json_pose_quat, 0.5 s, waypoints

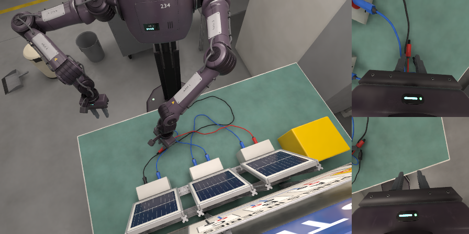R 407 -329 201, 26 0 -97, -1 -100 0, 36. L 543 -61 60, 16 -22 -96, -81 -58 0, 25. Base. Camera 825 44 1092, -38 -2 -92, 8 99 -6
{"right": {"position": [0.407, -0.329, 0.201], "rotation": [0.001, -0.992, 0.005, -0.130], "gripper": 0.036}, "left": {"position": [0.543, -0.061, 0.060], "rotation": [0.062, 0.881, -0.454, 0.120], "gripper": 0.025}, "base": [0.000, 0.000, 0.000]}

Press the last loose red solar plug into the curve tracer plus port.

{"right": {"position": [0.407, -0.328, 0.201]}, "left": {"position": [0.550, -0.065, 0.030], "rotation": [0.060, 0.885, -0.447, 0.116]}}
